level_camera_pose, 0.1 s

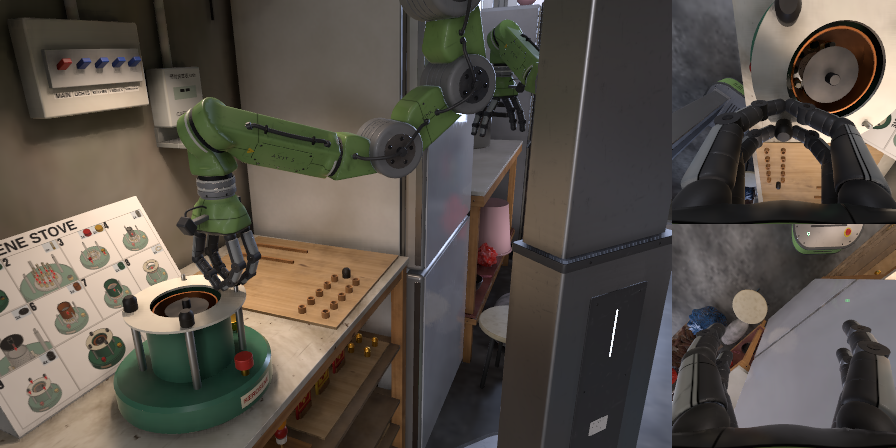R 471 223 1445, 0 100 0, -91 0 -41, 126, tips 18 -74 147, 18 74 147, -18 74 147, -18 -74 147. L -196 349 742, 0 100 0, -90 0 44, 0, tips 19 7 143, 18 -5 142, -18 -16 146, -18 15 146. Base. Camera 542, -1 33 95, 100 4 0
R618556611500600500409500459126t500500500i500500500m500500500r500500500 L451587435500600500410500544000t500500500i500500500m500500500r500500500 B500500500

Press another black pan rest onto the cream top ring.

L451588436t500497498i500505498m500518492r500484493
